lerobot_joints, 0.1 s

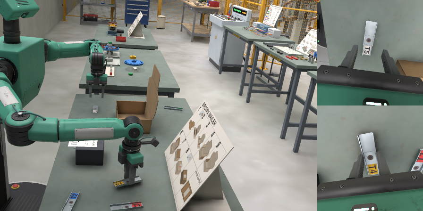R joints 76 53 -73 69 -100 92 -19, 687 -489 29, 0 0 -100, 55 -83 0, 29. L joints 84 56 -83 133 89 -94 -4, 414 210 84, 0 0 -100, 99 15 0, 55. Torso joints 581. Base. Camera 782 -1588 760, -1 93 -36, 100 4 8
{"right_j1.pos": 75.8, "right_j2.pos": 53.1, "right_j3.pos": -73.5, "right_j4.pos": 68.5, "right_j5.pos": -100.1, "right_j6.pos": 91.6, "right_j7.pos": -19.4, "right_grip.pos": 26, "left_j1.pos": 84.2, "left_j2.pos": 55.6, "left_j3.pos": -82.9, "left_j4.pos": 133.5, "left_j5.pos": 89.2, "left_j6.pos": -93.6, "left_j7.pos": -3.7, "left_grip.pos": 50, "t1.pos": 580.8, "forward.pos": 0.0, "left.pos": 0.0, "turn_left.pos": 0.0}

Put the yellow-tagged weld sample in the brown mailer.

{"right_j1.pos": 78.6, "right_j2.pos": 52.4, "right_j3.pos": -73.1, "right_j4.pos": 72.5, "right_j5.pos": -99.2, "right_j6.pos": 95.4, "right_j7.pos": -25.3, "right_grip.pos": 17, "left_j1.pos": 84.2, "left_j2.pos": 55.6, "left_j3.pos": -82.9, "left_j4.pos": 133.5, "left_j5.pos": 89.2, "left_j6.pos": -93.6, "left_j7.pos": -3.8, "left_grip.pos": 50, "t1.pos": 580.8, "forward.pos": 0.0, "left.pos": 0.0, "turn_left.pos": 0.0}
